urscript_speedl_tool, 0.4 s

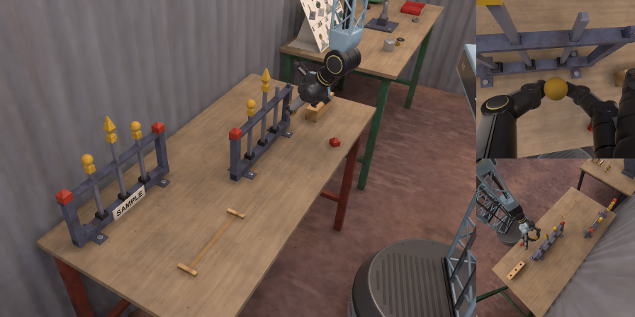R 196 778 1285, -40 83 39, 64 -5 76, 15, tips 0 -22 176, 30 108 170, 0 17 178, -30 95 176. Base. Camera 964, 0 61 79, 100 0 0

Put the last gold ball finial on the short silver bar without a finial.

speedl(in_tool([0.161, 0.067, -0.053, 0.14, 0.01, -0.24]), a=5)
rq_move(254)
set_thumb([0.000, 0.000, 0.000])
set_index([0.000, 0.000, 0.000])
set_middle([0.000, 0.000, 0.000])
set_ring([0.000, 0.000, 0.000])
set_base([0.000, 0.000, 0.000])
